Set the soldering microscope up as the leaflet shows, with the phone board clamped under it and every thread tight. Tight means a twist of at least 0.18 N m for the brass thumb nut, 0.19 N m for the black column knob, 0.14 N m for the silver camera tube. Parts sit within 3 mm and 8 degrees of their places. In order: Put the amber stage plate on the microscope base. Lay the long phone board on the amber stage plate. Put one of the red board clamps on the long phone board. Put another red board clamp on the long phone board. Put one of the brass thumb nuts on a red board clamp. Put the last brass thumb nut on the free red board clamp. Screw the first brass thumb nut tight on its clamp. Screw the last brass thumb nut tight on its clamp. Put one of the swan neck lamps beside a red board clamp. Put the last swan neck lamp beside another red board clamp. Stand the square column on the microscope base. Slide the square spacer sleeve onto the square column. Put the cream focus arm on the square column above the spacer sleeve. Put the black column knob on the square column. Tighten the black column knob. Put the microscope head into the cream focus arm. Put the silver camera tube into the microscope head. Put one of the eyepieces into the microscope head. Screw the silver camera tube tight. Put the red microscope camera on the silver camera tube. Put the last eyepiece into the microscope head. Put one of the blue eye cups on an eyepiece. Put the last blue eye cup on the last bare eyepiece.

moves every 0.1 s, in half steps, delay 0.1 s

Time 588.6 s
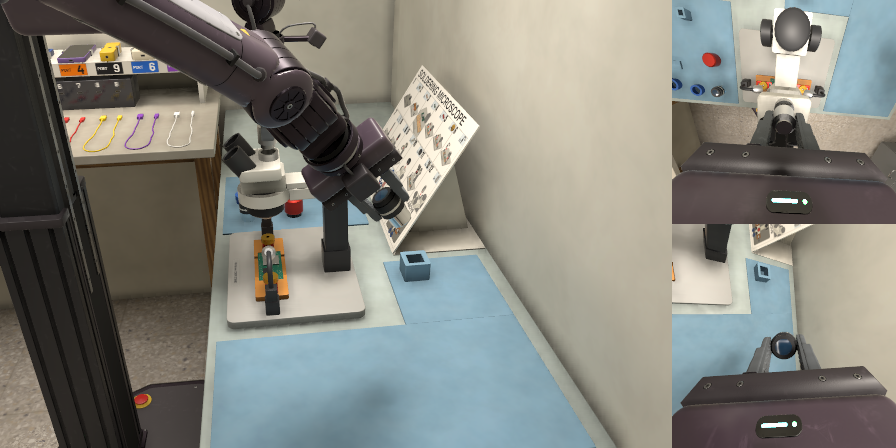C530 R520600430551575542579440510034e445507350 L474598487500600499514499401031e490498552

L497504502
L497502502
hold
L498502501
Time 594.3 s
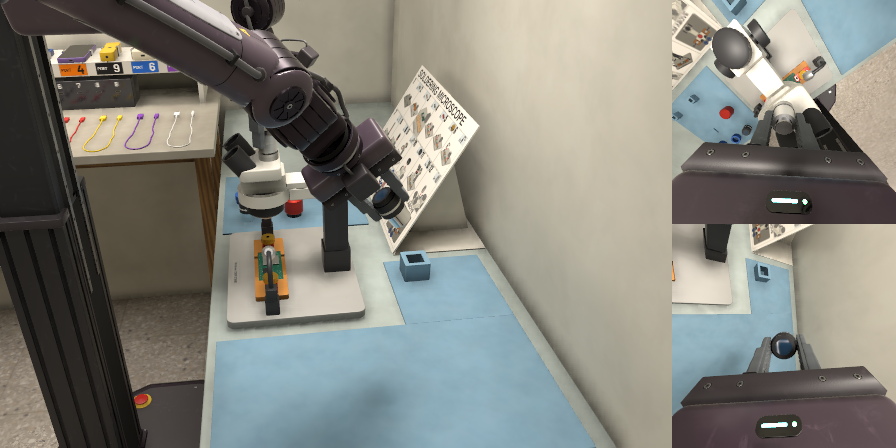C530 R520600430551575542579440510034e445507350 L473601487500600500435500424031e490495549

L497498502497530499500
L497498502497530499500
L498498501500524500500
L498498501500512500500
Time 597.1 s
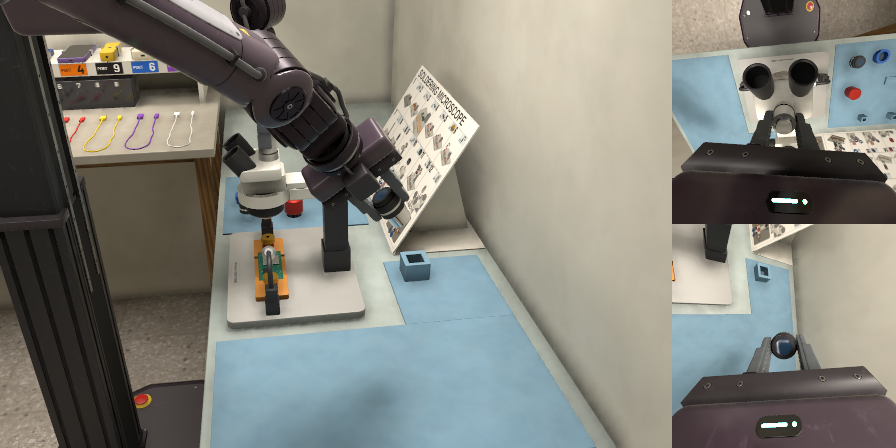C530 R520600430551575542579440510034e445507350 L473601487500600500504500600031e487477536

hold
hold
hold
L497498502
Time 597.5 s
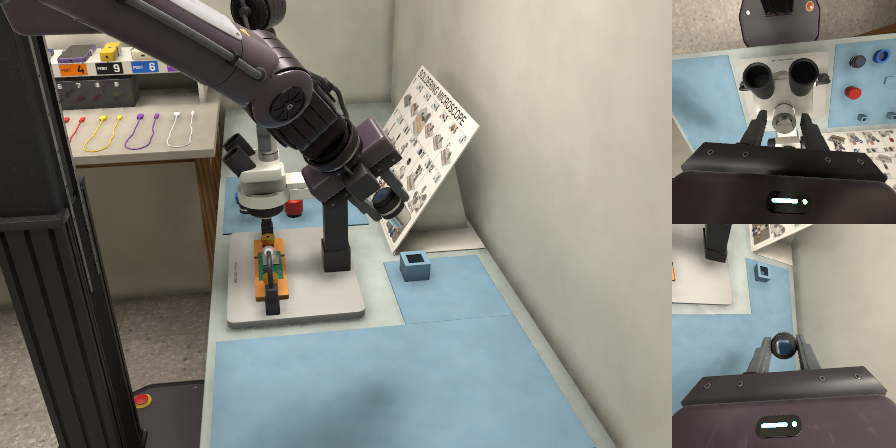C530 R521600430551575542579440510034e445507350 L474601487500600500504500600048e487477536

hold
hold
hold
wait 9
L497500502500488500500
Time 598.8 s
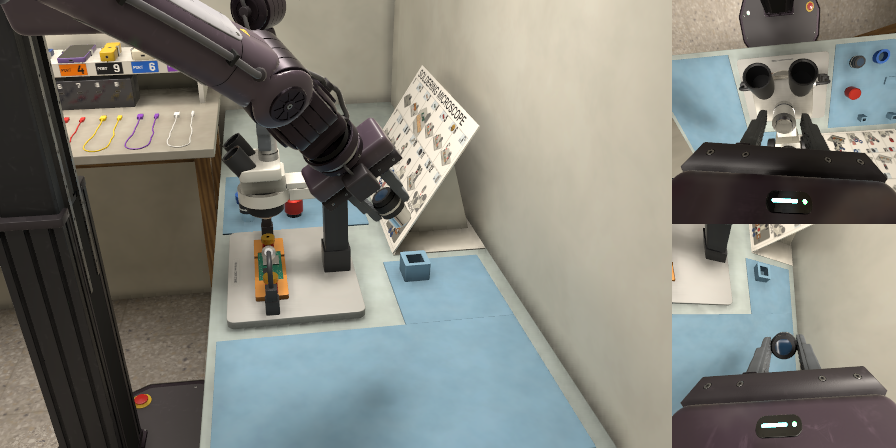C530 R520600430551575542579440510034e445507350 L473601487500600500504500600048e487477536

L497500502500464500500
L498498501500446500500
L499498503500440500500
L497500502499440498500
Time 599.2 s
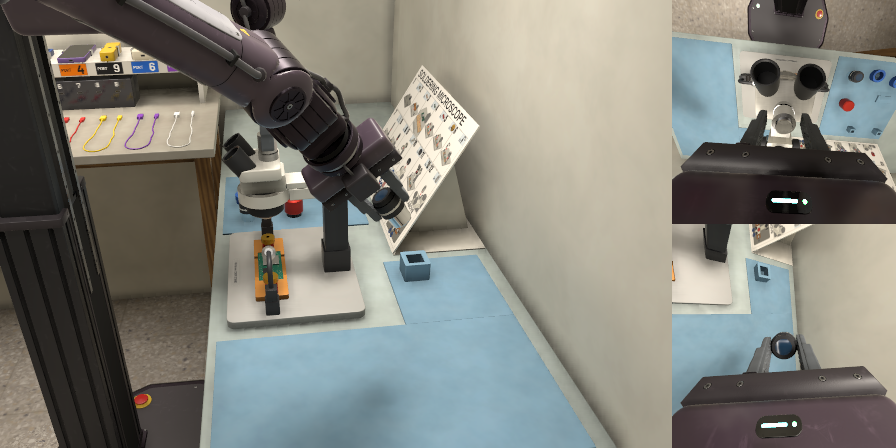C530 R520600430551575542579440510034e445507350 L473601487499600500469500595048e488480539

L497500502499440498500
L497500502500440500500
L498498501500442500500
L498498501500442500500
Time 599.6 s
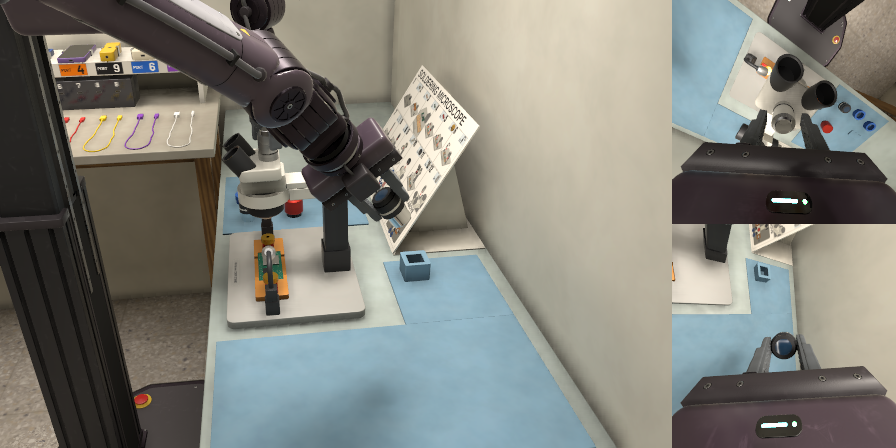C530 R520600430551575542579440510034e445507350 L473601487500600500433500575048e489484542

L498500501500440500500
L498500501500440500500
L498498501500440500500
L497498502500440500500
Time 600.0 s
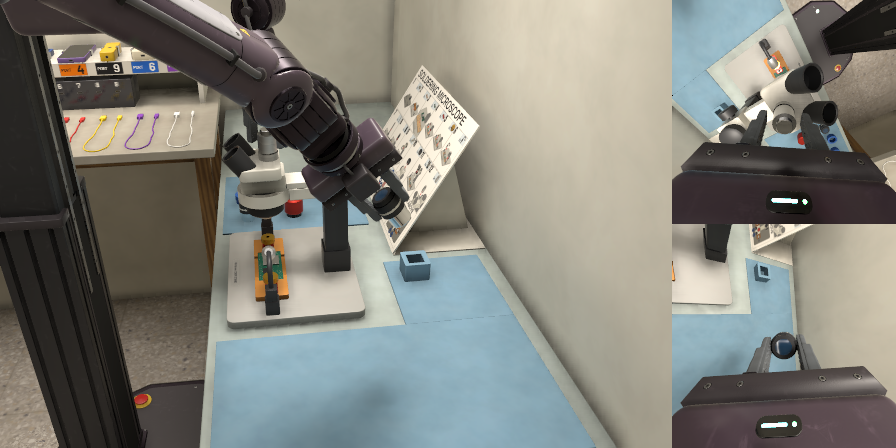C530 R521600430551575542579440510034e445507350 L473601487500600500405500531048e490488545

L497500502500440500500
L497500502500440500500
L498498504500442500500
L498498501500442500500
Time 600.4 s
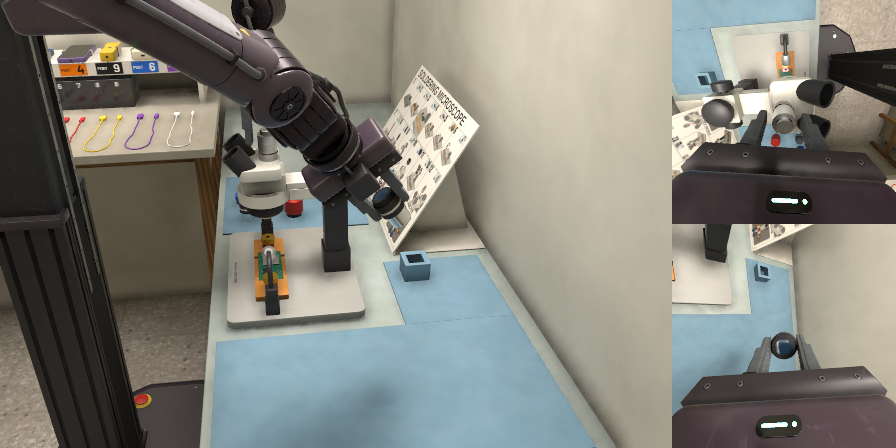C530 R520600430551575542579440510034e445507350 L473601487499600500400499491048e490492548

L496500501500440500500
L496500501499440498500
L498500501499440498500
L499500503500440500500
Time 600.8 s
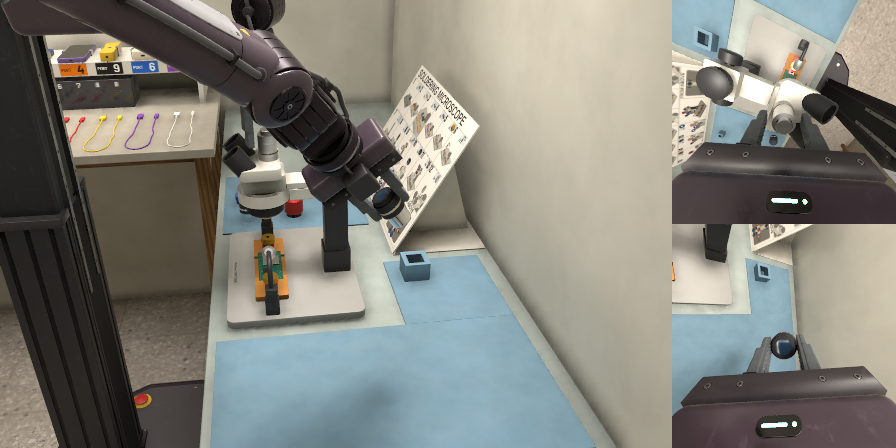C530 R520600430551575542579440510034e445507350 L473601487500600499418499443048e490496550

L497498502500440500500
L498498501500440500500
L497500502500442500500
L498500501500442500500
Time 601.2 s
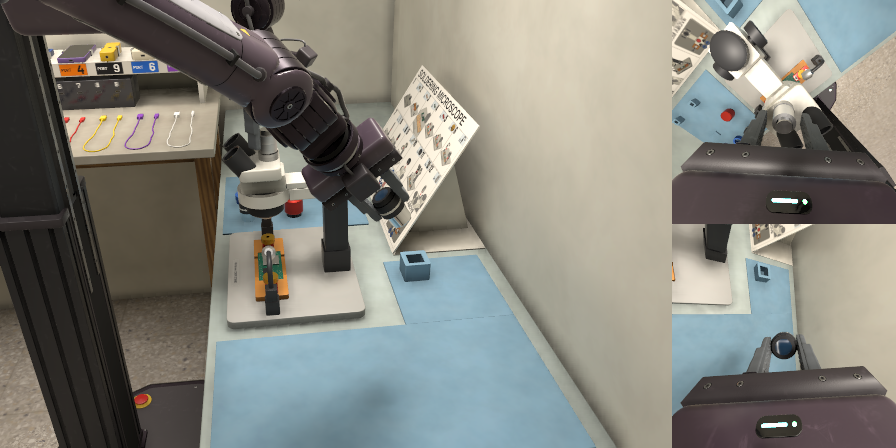C530 R520600430551575542579440510034e445507350 L473601487500600499448499415048e490500552

L497500502500440500500
L497498502500440500500
L498498501500452500500
L498500501500476500500
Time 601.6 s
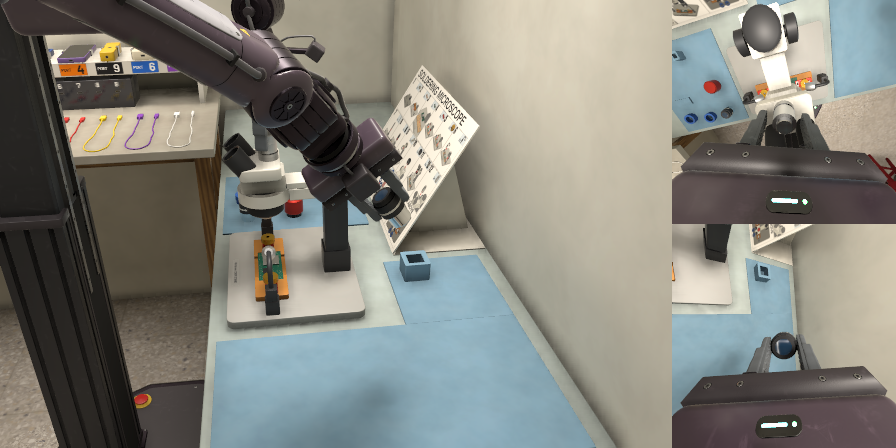C530 R520600430551575542579440510034e445507350 L473601487500600499493499400048e490503553

L498500501
hold
hold
hold
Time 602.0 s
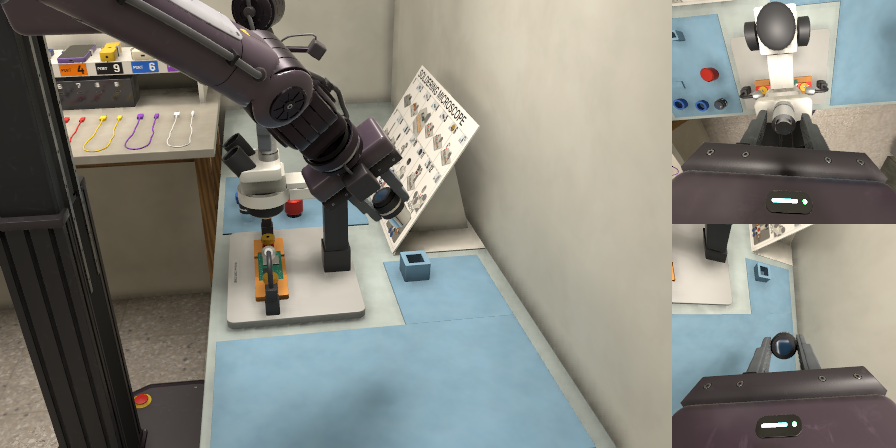C530 R520600430551575542579440510034e445507350 L473601487500600499496499400048e490504553

hold
hold
L497498502500500500493
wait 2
L498500501499500498504
L498500501499500498493
L497500502500500500500
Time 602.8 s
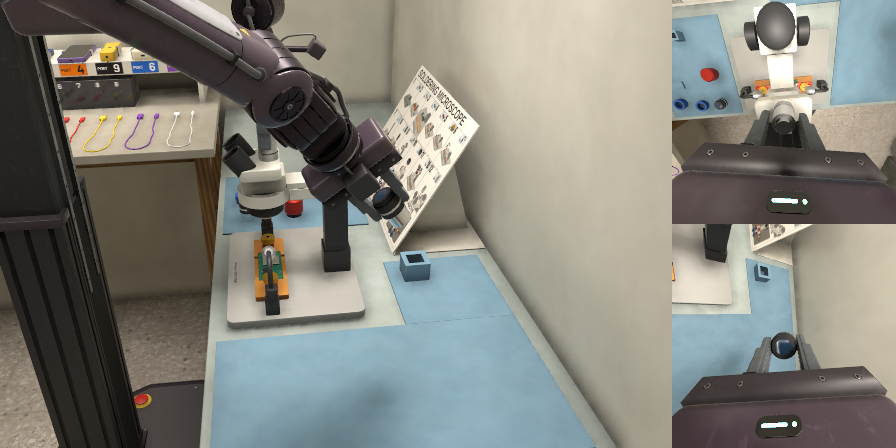C530 R520600430551575542579440510034e445507350 L473601487500600499496499400041e490504553

hold
hold
L498498501500500500493
hold
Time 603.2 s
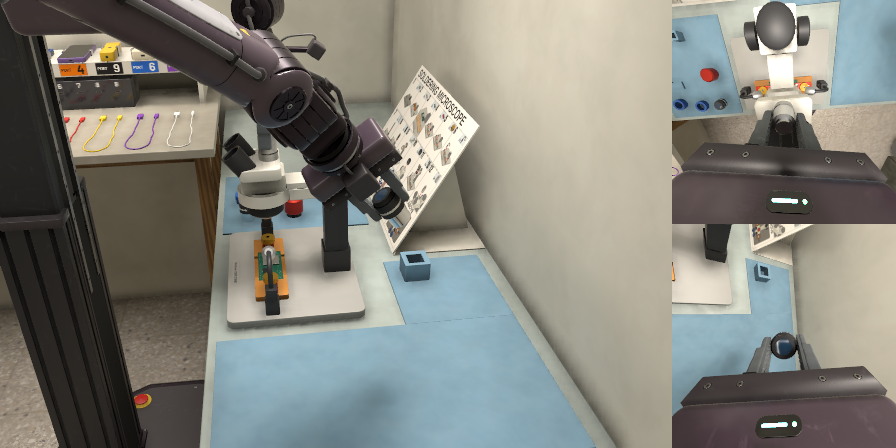C530 R520600430551575542579440510034e445507350 L473601487500600499496499400031e490504553

hold
L498498501500500500493
hold
L497498502500500500504
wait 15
L498498501500514500500
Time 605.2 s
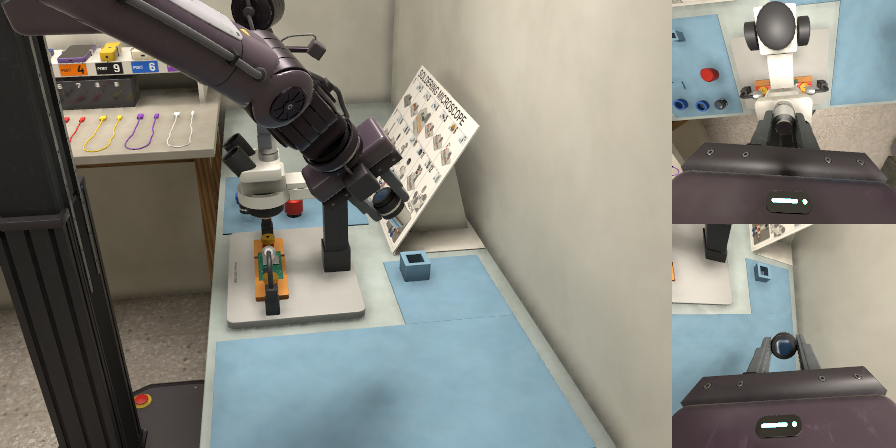C530 R521600430551575542579440510034e445507350 L473601487500600499494499400031e490504553

L498498501500546500500
L498498501499570498500
L498498501499576498500
L498498501500576500500
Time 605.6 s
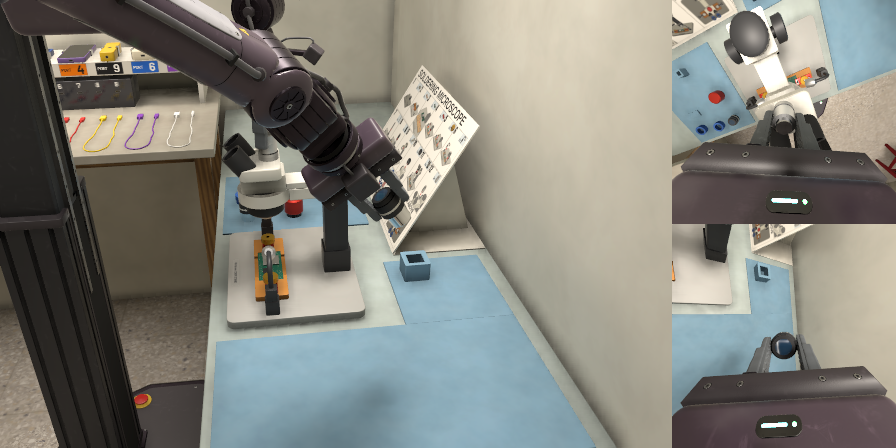C530 R520600430551575542579440510034e445507350 L473601487500600500452500412031e490501552

L498498501498578501500
L497498502497578499500
L497498502497578499500
L497498502498576501500
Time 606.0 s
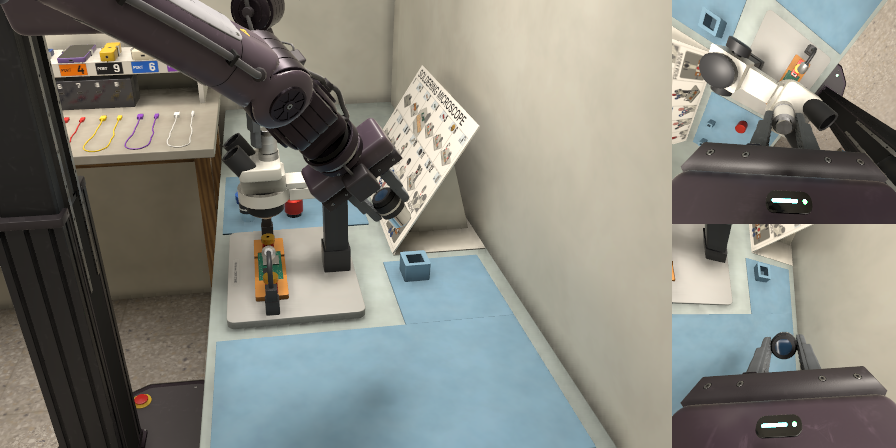C530 R521600429551575542579440510034e445507350 L473601487500600500411500455031e490497550

L497498502500576500500
L497498502500578500500
L498498501498578501500
L498498501498576501500
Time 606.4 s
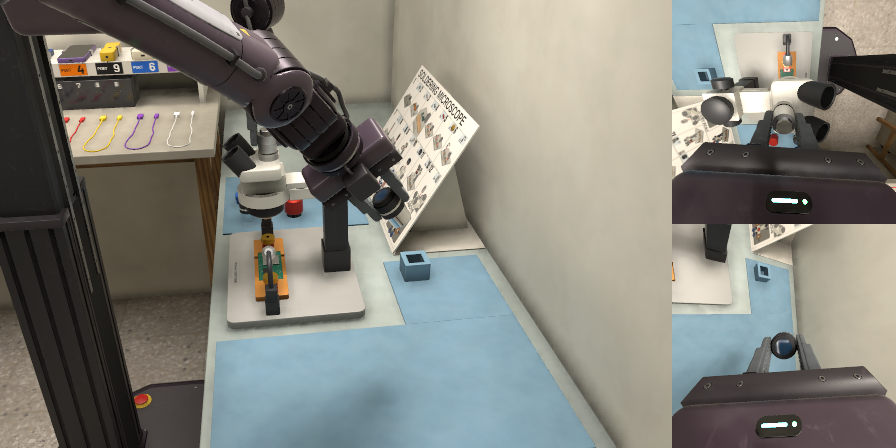C530 R520600430551575542579440510034e445507350 L473601487500600500402500520031e490493548

L497498502500576500500
L497498502500578500500
L498498501500578500500
L498498501500578500500
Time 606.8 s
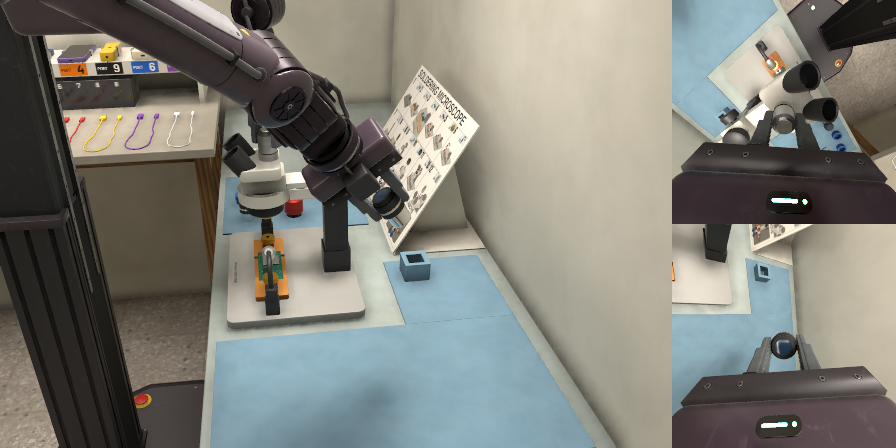C530 R521600430551575542579440510034e445507350 L473601487500600500431500572031e490489545

L498498501500576500500
L498498501499576498500
L498498501499578498500
L498498501500578500500
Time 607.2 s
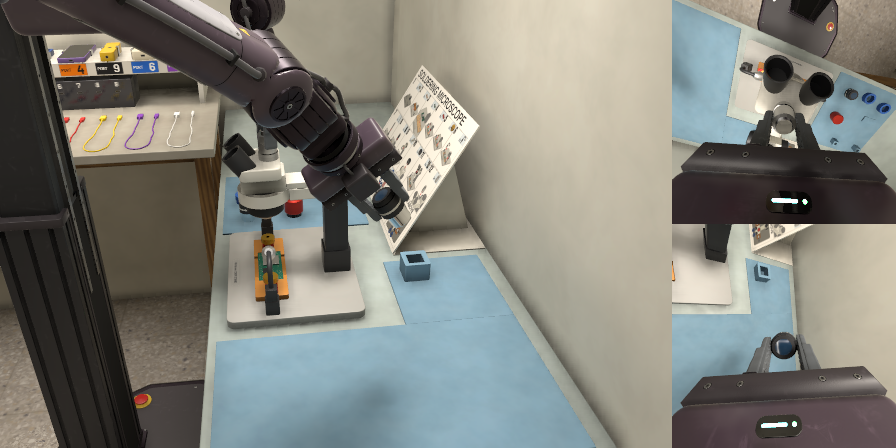C530 R520600430551575542579440510034e445507350 L473601487500600501483499599031e489484542

L498498501500562500500
L498498501497530499500
hold
L498498501500500500500
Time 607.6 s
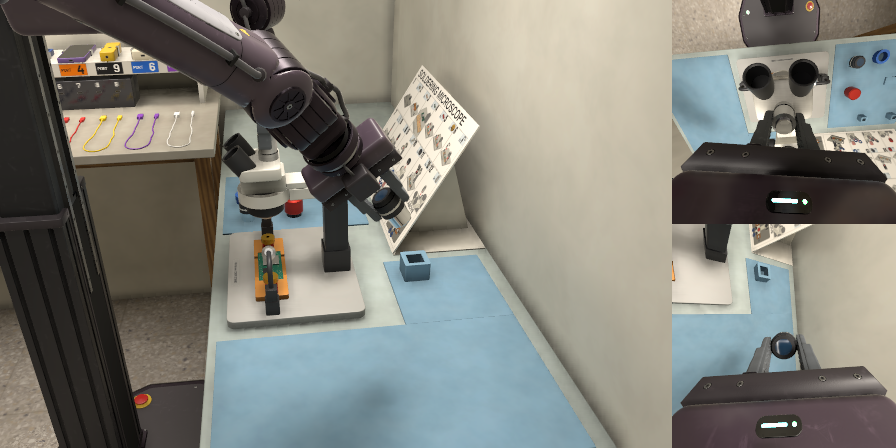C530 R520600430551575542579440510034e445507350 L473601487500600500504500600031e488482541

L498498501500500500500
hold
L498500501500500500517
hold
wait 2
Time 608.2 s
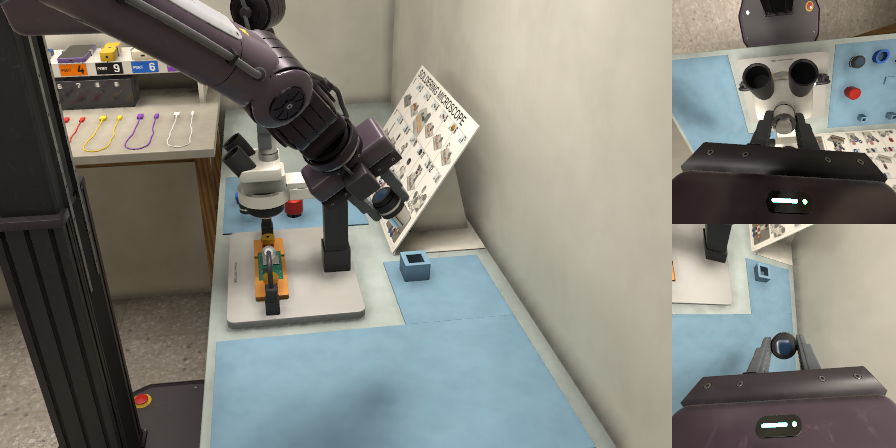C530 R520600430551575542579440510034e445507350 L473601487500600500504500600031e488482540

hold
hold
L495498503
hold
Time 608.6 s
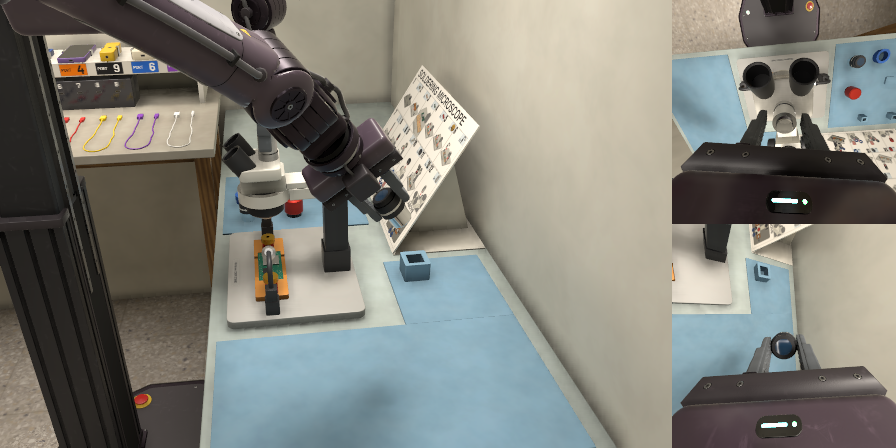C530 R521600430551575542579440510034e445507350 L473601487500600500504500600048e488482540

hold
hold
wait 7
L498500501500488500500
L498500501500464500500
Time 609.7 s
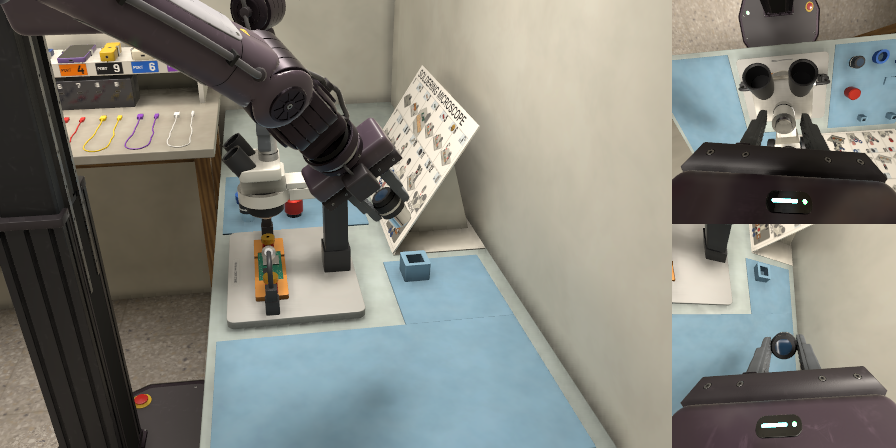C530 R520600430551575542579440510034e445507350 L473601487500600500500500600048e489482541

L498498501500446500500
L497498502500440500500
L497500502500440500500
L497500502500440500500
